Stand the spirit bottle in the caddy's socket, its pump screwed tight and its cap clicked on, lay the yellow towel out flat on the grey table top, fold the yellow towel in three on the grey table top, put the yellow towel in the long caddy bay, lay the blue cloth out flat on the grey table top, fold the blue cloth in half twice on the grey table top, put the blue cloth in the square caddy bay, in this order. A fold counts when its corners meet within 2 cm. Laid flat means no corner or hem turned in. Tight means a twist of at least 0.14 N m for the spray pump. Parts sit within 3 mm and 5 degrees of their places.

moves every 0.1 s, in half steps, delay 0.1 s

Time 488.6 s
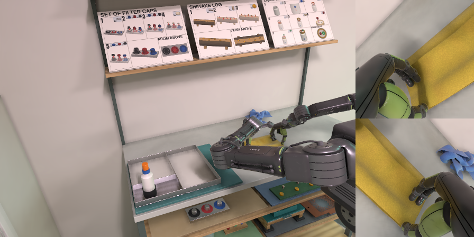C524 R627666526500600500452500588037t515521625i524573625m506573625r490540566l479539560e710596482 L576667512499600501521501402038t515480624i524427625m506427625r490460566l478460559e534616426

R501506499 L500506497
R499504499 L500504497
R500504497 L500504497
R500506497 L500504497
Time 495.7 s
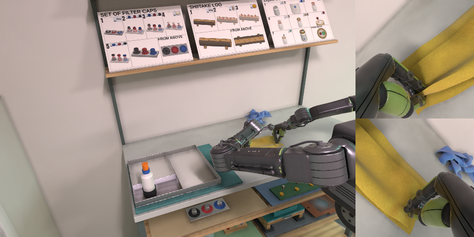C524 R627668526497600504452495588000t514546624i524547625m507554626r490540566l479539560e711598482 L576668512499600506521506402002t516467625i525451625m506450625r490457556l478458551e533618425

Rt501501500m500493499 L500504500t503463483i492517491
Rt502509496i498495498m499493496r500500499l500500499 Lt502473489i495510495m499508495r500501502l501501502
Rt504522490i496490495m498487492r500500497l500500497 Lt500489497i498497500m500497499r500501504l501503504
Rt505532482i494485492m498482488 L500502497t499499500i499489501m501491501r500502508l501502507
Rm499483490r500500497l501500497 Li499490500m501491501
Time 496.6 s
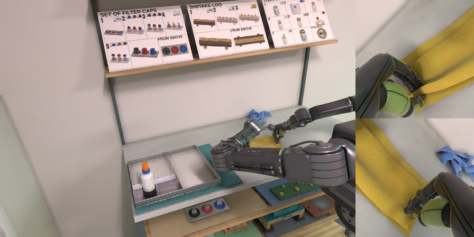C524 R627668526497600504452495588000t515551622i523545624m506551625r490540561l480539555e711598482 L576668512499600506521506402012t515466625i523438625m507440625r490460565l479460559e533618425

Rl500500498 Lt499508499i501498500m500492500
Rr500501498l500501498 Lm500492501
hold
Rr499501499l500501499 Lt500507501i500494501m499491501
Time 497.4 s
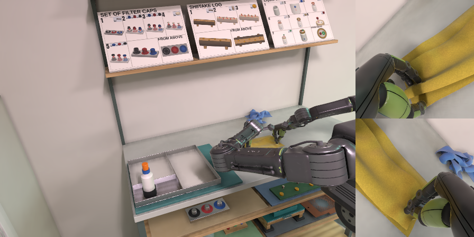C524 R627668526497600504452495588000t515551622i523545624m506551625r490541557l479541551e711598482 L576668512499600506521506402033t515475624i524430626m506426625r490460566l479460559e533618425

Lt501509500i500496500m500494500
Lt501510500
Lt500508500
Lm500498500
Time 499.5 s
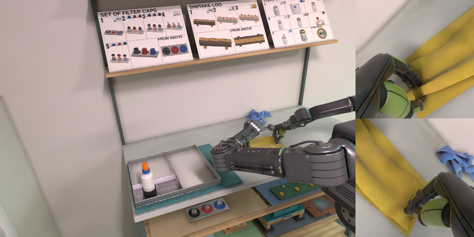C524 R627668526497600504452495588000t515551622i523545624m506551625r490543556l478542551e711598482 L576668512499600506521506402020t515469623i524437625m506431625r490459563l479460557e533618425

hold
Lr500500501
hold
Ll500500501
hold
hold
hold
hold
hold
hold
hold
Lr500501501
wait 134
R501496496 L500494497
R501490496t503520489i496490495m499488493r500500501l500500501 L500488497
R500484497t501501498i500503500m499500498r500499504l501497503 L500478500
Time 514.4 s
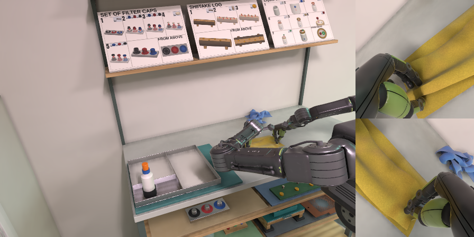C524 R627668526497600504452496588000t515551622i523545624m506551625r490543556l478542551e711598482 L576668512499600505521506402021t515469624i524436625m506431625r490460565l479460559e533618425

R500478500t501489501i501508501m501504500r500498508l501498505 L500472500
R500478506499500499500t502481503i501510501m503510502r500499505l501498507 L499470504497500500500t500502500i500499500l500501500
R498480510496500496500t501485503i501510501m502505501 L497470511493498498500t501500500i500501500m500504500r500500501l500501501
R495486518496498496500i501510502m501504501r500500502 L495480518493498498500t500499500
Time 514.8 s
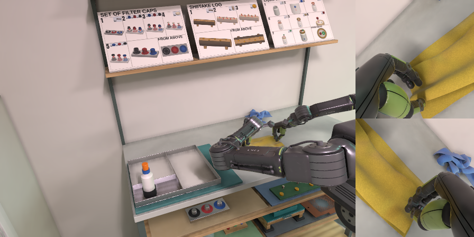C524 R627665527498600503452496588000t514549620i523548623m505554624r490541563l479539556e711596482 L576663513499600505521505402022t515470624i524436625m506431625r490460565l479461559e533616426

R494494523t501500502i500499502m501495500r500499503l500500502 L494494523t500495500i500504500m500504500
R495502524t500503501i500497501r500499503l500500501 L494504523i500504500m500504500
R495506518t500505500i500494500m500495500 L494510520t500495500i500504500m500504500
R498508510t500504499i499496499m500498499 L496516513500500500500t500496500i500504500m500504500
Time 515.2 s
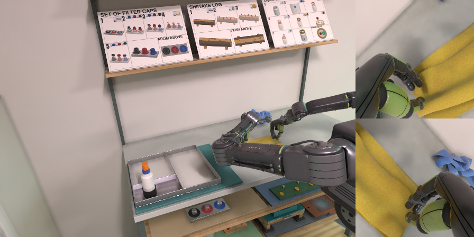C524 R626663531500600501451499587000t515539625i524554626m506554626r490540565l479539560e708595483 L575662517499600501522501402015t515467624i524439625m506436625r490460566l478461560e536614429

R500512503500500500500t501514495i498491497m499493497r500500498l500501498 L500520506t500495500i500504500m500504500
R500512500t503525489i496487494m499488493r500500497l500500497 L500518500t500495500i500505500m500504500
R499510499t505531483i496483492m499485491r500500497l501500497 L501514499t500495500i500505500m500504500
R500506497m498486492r500500497l501501497 Lt500495500i500505500m500504500
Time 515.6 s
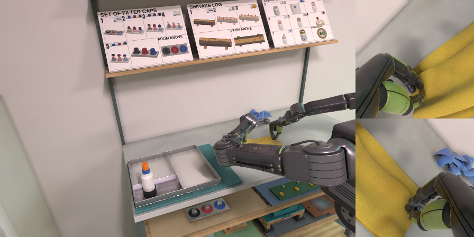C524 R625666533500600501451500587000t515544623i523550625m507551624r490540564l479539558e706596483 L574666520499600501522501402005t515462625i524444625m506441625r490460566l478461560e538616430

Rt505529484r500500497l501501498 L500502497t500495500i500505500m500504500
Ri498483492r500500497l500500498 Lt500495500i500505499m500504500
Rr500500497l500500498 Lt500495499i500506498m500504500
Ri497482492l500500498 Lt500495499m500505500
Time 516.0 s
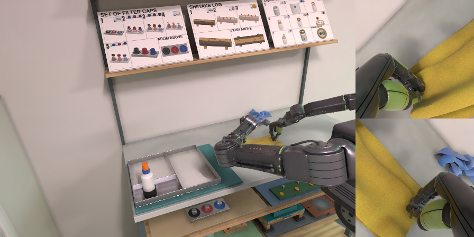C524 R625667533500600501451499587000t515546623i522551626m507550624r490540561l479540555e706597483 L574667520500600501522501402000t515457625i524449626m506446625r490460566l478461560e538617430

Ri495484492r500501497l500501498 Lm500505500
Rl500501498 Lm500506499
R501500499t504528485 L501500499t501488496i497505498m500506497r500500499
R501502499r499501499l500501499 L501502499t503474490i495511496m499512493r500500497l501499498
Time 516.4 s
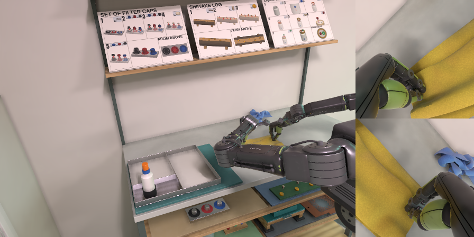C524 R625667533500600501451499587000t515546623i523550625m507550624r490541557l479541552e706597483 L574667520500600501522501402000t515458626i525451625m506449626r490460566l478461560e538617430

Ri496483492 Lt505462481i493517492m498517489
R500502497m498486492r500502499 L500502497t505463480i493518491m498517489r500500497l501500497
R500502497 L500502497t505464481r500500497l500500498
R500502497 L500502497l500500498
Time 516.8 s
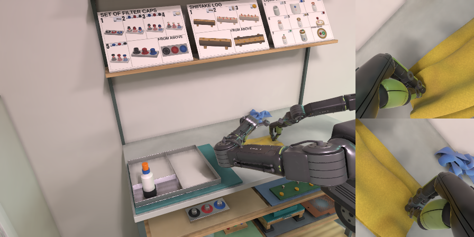C524 R625668533500600501451499587000t515547623i523550625m506550624r490542556l478542551e706597483 L574668520499600501522501402000t515452624i525452625m506452625r491460563l479461557e538617430

Lr500500497l500500498
L501502499l500499498
R500502497r499500500 Lr500500497l500499498
L500502497l500499498
Lr499499498l500499498
Ll500499498
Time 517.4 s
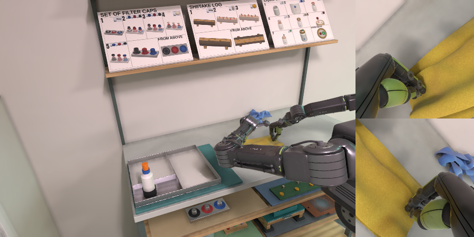C524 R625668533500600501451499587000t515547623i523550625m506549624r490543556l478542551e706598483 L574668520499600501522501402000t515450624i525452625m506452624r491460558l479459553e538617430

hold
Lr500499499
hold
Lr500498499
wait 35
R501504496 L500502494
R503502489 L503502489
R505502482 L505502482
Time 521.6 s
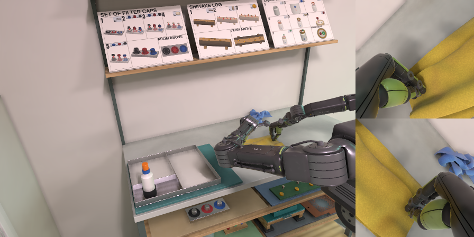C524 R625668533500600501451499587000t515547623i523550625m506549624r490543556l478542551e706598483 L574668519499600501522502402000t515450624i525452625m506452624r490457556l478458551e538617430

R506502477 L506502475
R509502478 L509502472
R509502475 L509502472
R509502475 L509502472
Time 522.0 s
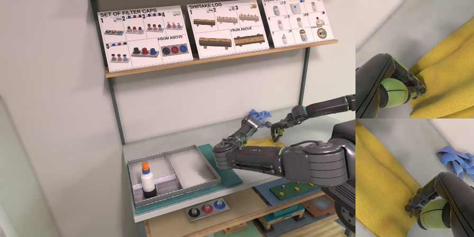C524 R626668530500600501451499587000t515547623i523550625m506549624r490543556l478542551e708597482 L575668515499600502522502402000t515450624i525452625m506452624r490457556l478458551e536618427

R509502475 L508502470
R507504479 L509502475
R506504483 L506504480
R504502487 L503504489
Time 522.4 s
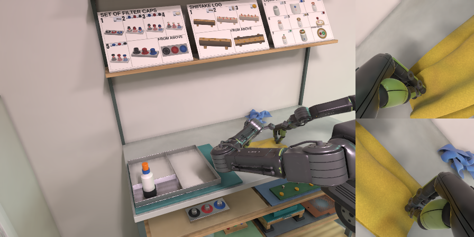C524 R628668525500600501451499587000t515547623i523550625m506549624r490543556l478542551e711597482 L577668510499600502522502402000t515450624i525452625m506452624r490457556l478458551e534619425

L502502493
hold
hold
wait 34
B498500500
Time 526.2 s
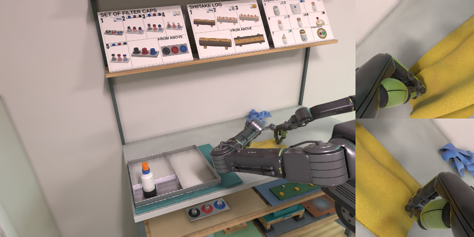C524 R628668524500600501451499587000t515547623i523550625m506549624r490543556l478542551e711597482 L577668509499600501522502402000t515450624i525452625m506452624r490457556l478458551e533619425

B489500500
B474500500
L503502489 B460500500
R507502485 B449500500
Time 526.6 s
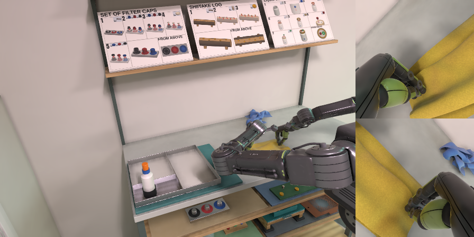C524 R629668518500600501451499587000t515547623i523550625m506549624r490543556l478542551e713597477 L579668503500600501522501402000t515450624i525452625m506452624r490457556l478458551e535619420

B443500500
B442500500
B445500500
B452500500
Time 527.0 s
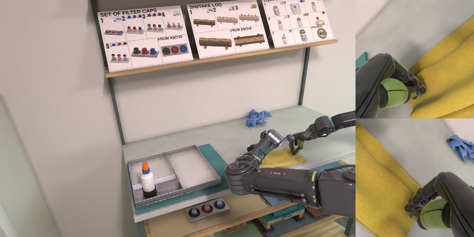C524 R637668493500600501451499587000t515547623i523550625m506549624r490543556l478542551e720597454 L587668478499600502522502402000t515450624i525452625m506452624r490457556l478458551e541619397

B462500500
B476500500
hold
hold
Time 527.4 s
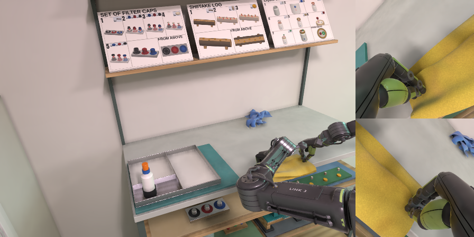C524 R642668479500600501451499587000t515547623i523550625m506549624r490543556l478542551e724598438 L591668464499600502522502402000t515450624i525452625m506452624r490457556l478458551e547619381

hold
hold
hold
R501496496 L501496496
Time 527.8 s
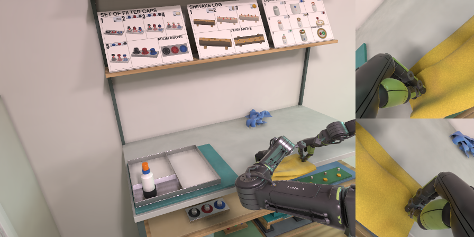C524 R641668481500600501451499587000t515547623i523549625m506549624r490543556l478542551e724597438 L590668466500600501522501402000t515450624i525452625m505452624r490457556l478458551e547619381

hold
hold
hold
hold
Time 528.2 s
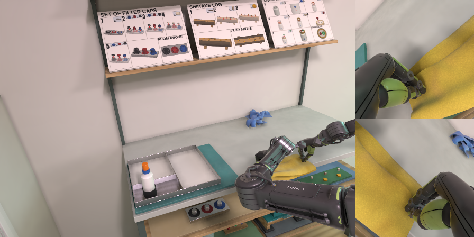C524 R641668481500600501451499587000t515547623i523549625m506549624r490543556l478542551e724597438 L591668466499600501522501402000t515450624i525452625m505452624r490457556l478458551e547619381

hold
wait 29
L500498497
R501500496 L502500493
R502502493 L503502489
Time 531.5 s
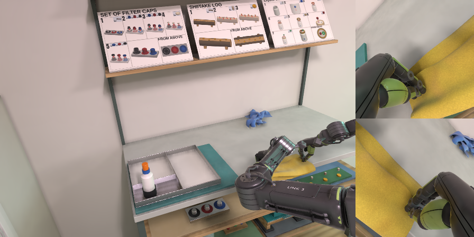C524 R641668480500600501451499587000t515547623i523550625m506549624r490543556l478542551e724597438 L591668465499600501522501402000t515450624i525452625m505452624r490457556l478458551e546619381

R503502489 L504502487
R504502487 L504502485
R504502487 L506502483
R503502489 L506502483
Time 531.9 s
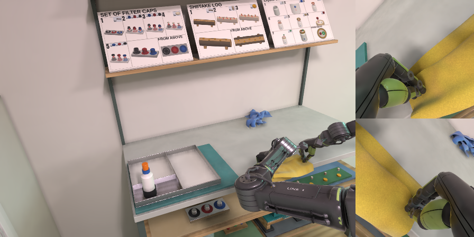C524 R641668479500600501451499587000t515547623i523550625m506549624r490543556l478542551e725597438 L591668463499600502522502402000t515450624i525452625m505452624r490457556l478458551e546619380

R503504492 L503504486
R503504492 L502504490
hold
hold
